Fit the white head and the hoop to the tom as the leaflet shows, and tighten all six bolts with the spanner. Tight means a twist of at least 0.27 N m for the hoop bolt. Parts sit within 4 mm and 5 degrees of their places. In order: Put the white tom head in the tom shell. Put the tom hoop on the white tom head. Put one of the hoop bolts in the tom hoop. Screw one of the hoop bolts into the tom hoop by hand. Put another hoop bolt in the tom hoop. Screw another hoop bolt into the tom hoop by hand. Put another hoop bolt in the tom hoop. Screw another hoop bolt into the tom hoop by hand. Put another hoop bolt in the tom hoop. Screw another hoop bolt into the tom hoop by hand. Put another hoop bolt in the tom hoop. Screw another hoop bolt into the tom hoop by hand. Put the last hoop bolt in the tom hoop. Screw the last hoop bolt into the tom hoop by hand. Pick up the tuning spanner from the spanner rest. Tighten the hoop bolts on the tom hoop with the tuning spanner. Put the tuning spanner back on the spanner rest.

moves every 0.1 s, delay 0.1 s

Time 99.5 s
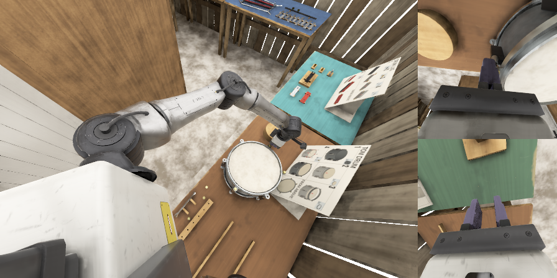C564 R436689182484593468427510567027e523658184 L584680329501600500432500426000e515597342 E570564

L492500501
L505500490
L512500487
L517501483
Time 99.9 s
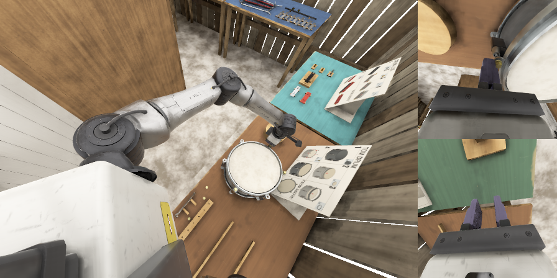C564 R436689182483593468427510567027e523658184 L582680330501600500432501426000e511597346 E570564

L517501483
L512500491
L505500501
L489500516
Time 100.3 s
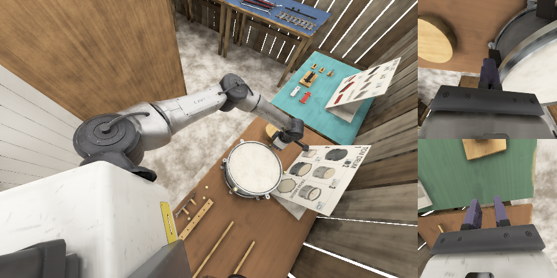C564 R436689182484593468427510567027e523658184 L588680325501600499432500427000e516598340 E570564

L477499523
L480499516
L491500501e495495507
L504501489
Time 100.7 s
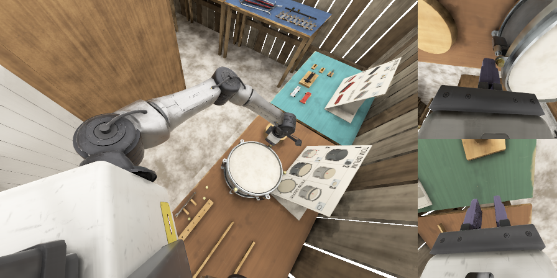C564 R438688182484593468427510567027e525656184 L583678331501600500432500426000e512595347 E570564

L511500487
L509500488
hold
L500500497
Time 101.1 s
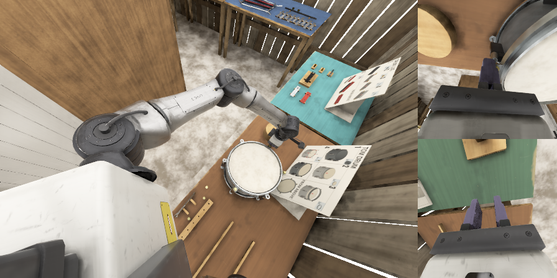C564 R436689182484593468427510567027e523658184 L584680328501600500432501426000e513596344 E570564

hold
L501500496
L507501491
L513501487
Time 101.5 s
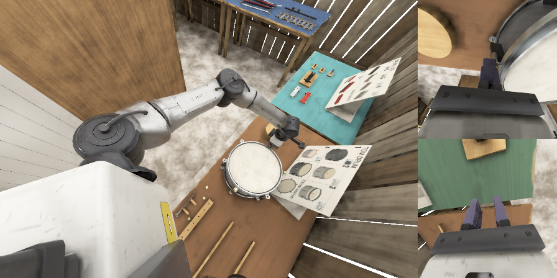C564 R436689182483593468427510567027e523658184 L584680328501600500432501426000e513596344 E570564

L512500490
L505500500
L489500516
L476500523
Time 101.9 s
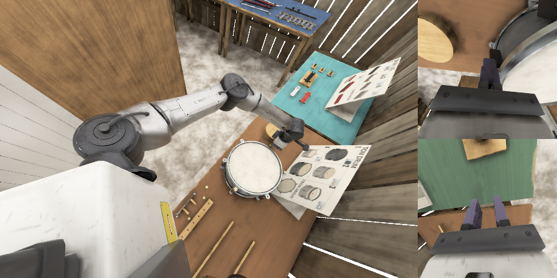C564 R436689182484593468427510567027e523658184 L587680326501600499432500427000e517597340 E570564

L478500516
L491500501
L505500491
L511500487
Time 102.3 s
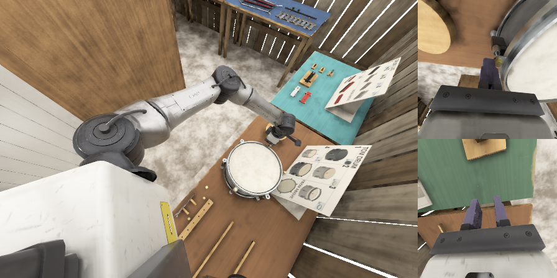C564 R436689182483593468427510567027e523658184 L581680331501600500432501426000e510596347 E570564

L510500488
hold
hold
hold
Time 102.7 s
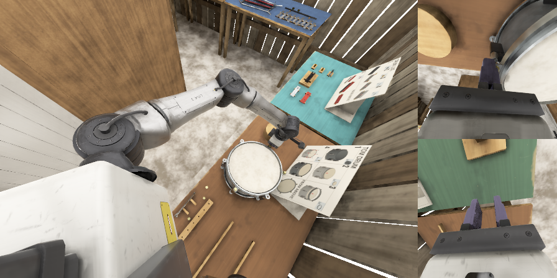C564 R436689182484593468427510567027e523658184 L584680328501600500432501426000e513596344 E570564

L507500491
L513501486
L513501489
L505500500
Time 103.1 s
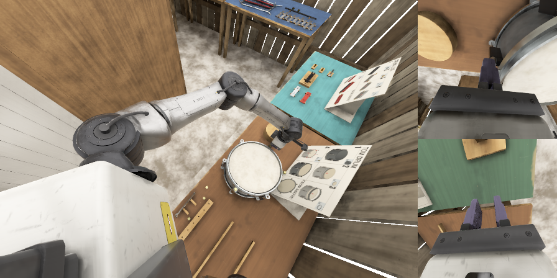C564 R436689182484593468427510567027e523658184 L587680325501600500432500427000e515597342 E570564

L489500516
L477500523
L479500515
L491500502
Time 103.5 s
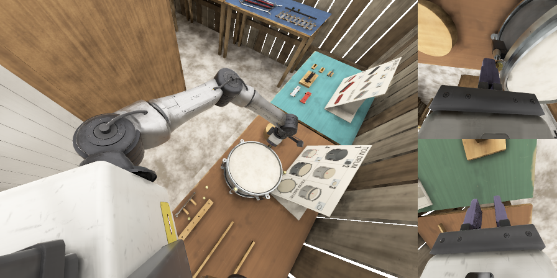C564 R436689182483593468427510567027e523658184 L581680331501600500432500426000e512597345 E570564

L505500491
L511500487
L510500488
hold
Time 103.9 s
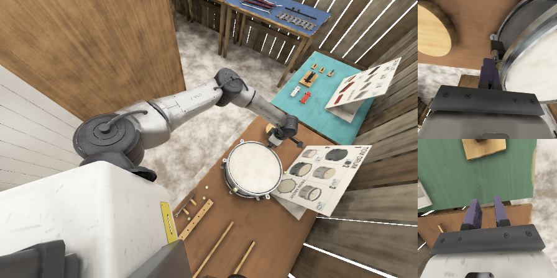C564 R436689182484593468427510567027e523658184 L583680328501600500432501426000e512597345 E570564

hold
hold
L507500491
L513501486
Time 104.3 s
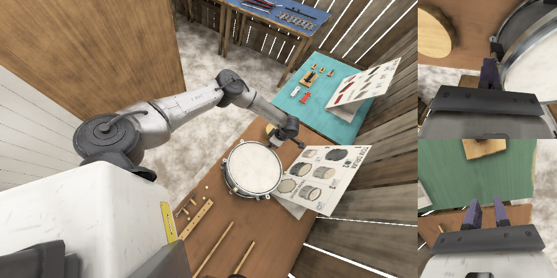C564 R436689182483593468427510567027e523658184 L584680328501600500432501426000e513597344 E570564

L513501489
L505501500
L489500515
L477500523
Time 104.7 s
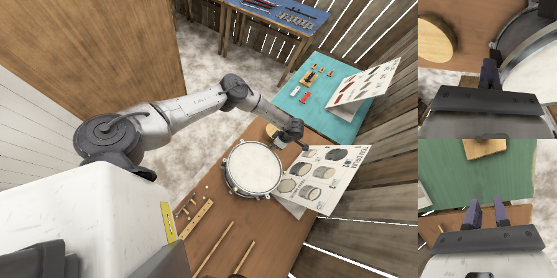C564 R436689182484593468427510567027e523658184 L587680326501600499432500427000e516598340 E570564

L480500516
L492500501
L504500490
L511500486
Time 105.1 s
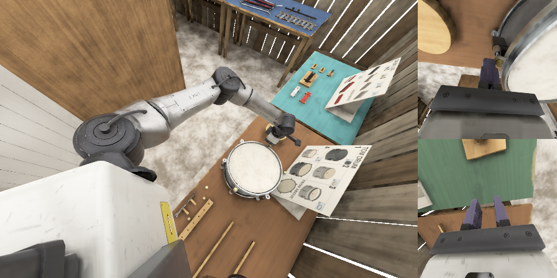C564 R436689182483593468427510567027e523658184 L581680331501600500432501426000e510597347 E570564

L510500487
L504500494
hold
hold
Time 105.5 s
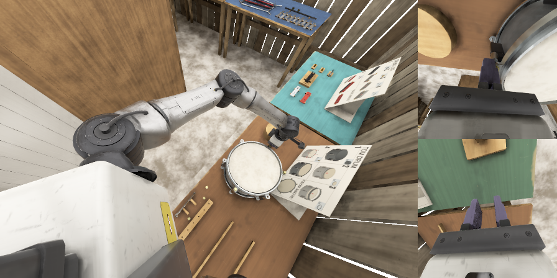C564 R436689182484593468427510567027e523658184 L584680328501600500432501426000e513597344 E570564

L503492501
L504482502499501500500
L498473499498505498500
L488473493497511496527e484480520
L476479482495521492500
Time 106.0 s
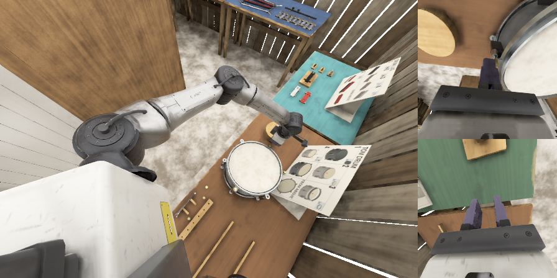C564 R436689182484593468427510567027e523658184 L584673328502600498430500429000e512593347 E570564

L465486471493530489500
L454491464492537490500
L450491460493540493500
L448493458495541499500
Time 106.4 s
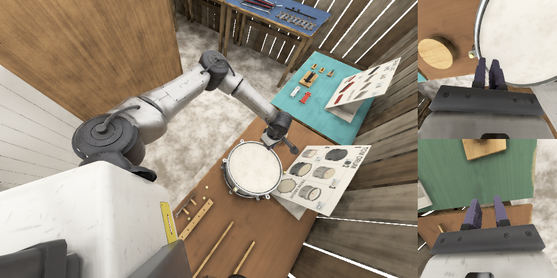C564 R436690182483593468427510567027e523658184 L570666317513598486407507463015e498589358 E570564

L446496457497541504500e493495505
L447498457500540510500e509496496
L447499458503539514500e521497489
L447501457505539515500e531500481
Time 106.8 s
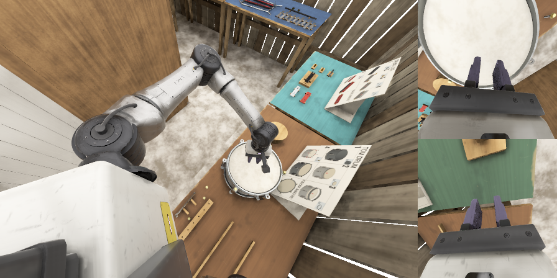C564 R436690182483593468427510567027e523658184 L547664299498598478402502522027e495587361 E570564

L447505459507540514500
L447513464506542511500
L448523470504544506500
L452534479501542499500
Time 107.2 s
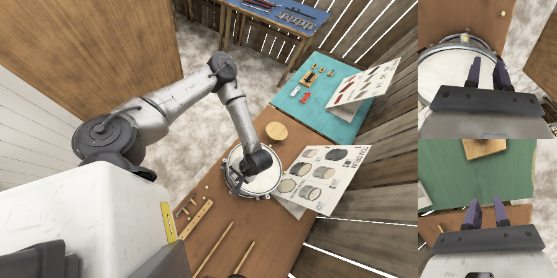C564 R436689182483593468427510567027e523658184 L525666282471596497433482572027e508589351 E570564

L458542487497540494500e509527482
L464546494493536491500e495530492
L470545497491532489500e476538504
L475540500491526489500e462541511
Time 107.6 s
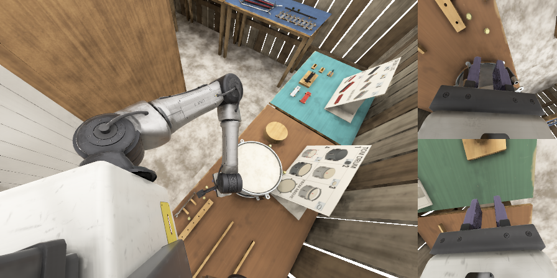C564 R436689182483593468427510567027e523658184 L507683276481598509485488598027e512601343 E570564

L480533501492520490500e459534513
L487523502494514493500e466524510
L491515502496509496500e479513506
L496508501498504497500
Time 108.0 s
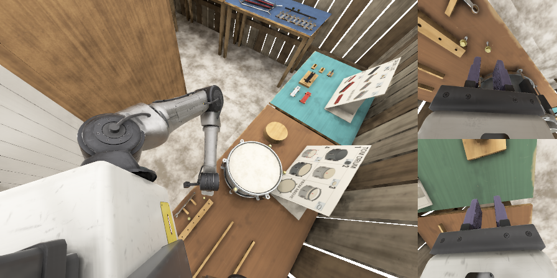C564 R436690182483593468427510567027e523658184 L498698275496600502516499599027e496615348 E570564

hold
hold
hold
L500507500500493501500
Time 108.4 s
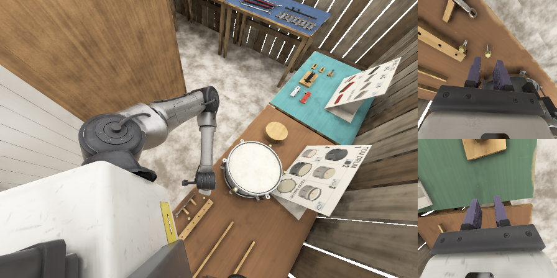C564 R436689182483593468427510567027e523658184 L497700276499600500520500598027e494617349 E570564

L500515501500487501500
L499518501500487500500
L500516501500490499500
L500514500500494500500
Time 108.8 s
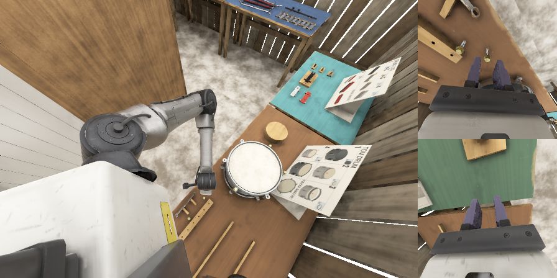C564 R436689182483593468427510567027e523658184 L497705276498600500506500600027e491620348 E570564

L500511500
L501506500
L500502500
hold
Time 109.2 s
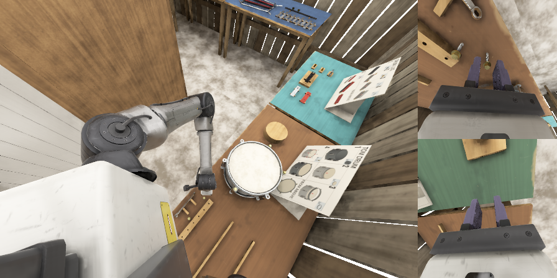C564 R436689182483593468427510567027e523658184 L497710276498600500501500600027e490623347 E570564

L500500500500500500473
hold
L500500500
hold
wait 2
